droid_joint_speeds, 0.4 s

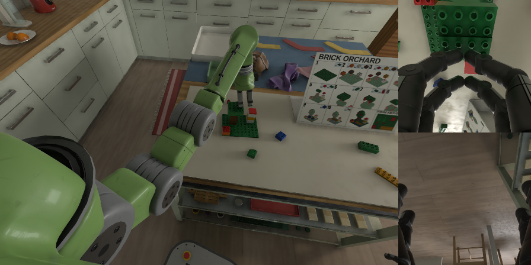R joints 52 -19 50 85 125 133 70, 306 -528 824, 3 -21 -98, 99 12 0, 126, tips 18 -74 147, 18 74 147, -18 74 147, -18 -74 147. L joints -7 46 41 26 62 -136 -100, 682 78 1001, 7 -20 -98, 95 32 0, 1, tips 18 7 147, 18 -10 147, -18 -7 147, -18 7 147. Torso joints 670. Base. Head 24 52. Camera 103 29 1510, 56 25 -79, 40 -92 0

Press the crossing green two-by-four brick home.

[0.00, 0.00, 0.00, 0.00, 0.00, 0.00, 0.00, 0.00, 0.000, 0.000, 0.000, 0.000, 0.000, 0.000, 0.000, 0.000, 0.000, 0.000, 0.000, 0.000, 0.00, -0.02, -0.02, 0.02, -0.02, 0.02, -0.02, 1.00, 0.000, -0.012, -0.005, 0.000, 0.018, -0.007, 0.000, 0.018, -0.009, 0.000, -0.018, -0.009, 0.000, 0.000, 0.000, 0.000, 0.00, 0.00]
